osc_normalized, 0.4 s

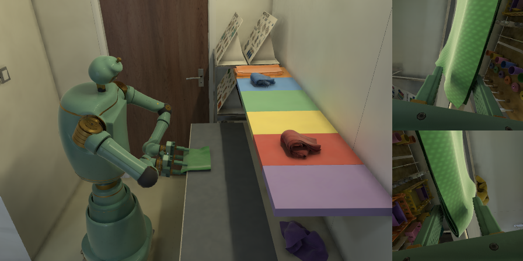R 463 -61 850, 98 0 -18, 18 0 98, 46. L 467 76 852, 99 -1 -17, -17 0 -99, 46. Base. Camera 577 -1294 1767, -3 87 -49, 100 2 -3

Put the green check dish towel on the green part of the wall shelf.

[0.016, -0.004, 0.003, 0.000, 0.000, 0.000, 0.16, 0.010, -0.004, 0.002, 0.000, 0.000, 0.000, 0.17, 0.000, 0.000, 0.000]
